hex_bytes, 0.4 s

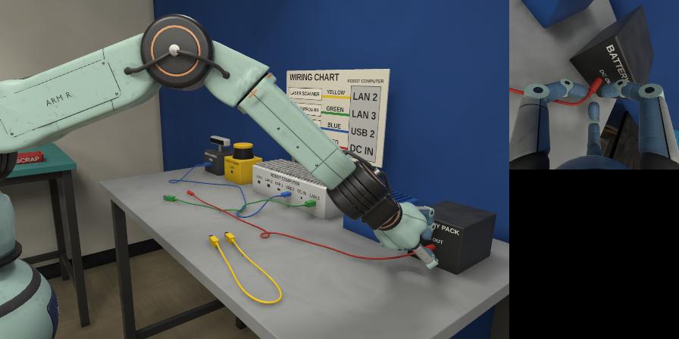R 336 330 693, 68 60 43, 71 -40 -58, 24, tips 0 -20 132, 17 10 132, -17 10 132. Base. Camera 381, 0 24 97, 100 0 0

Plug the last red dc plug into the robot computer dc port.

8707F94C382F80C7D1D4A800800800800800800800800800800800800
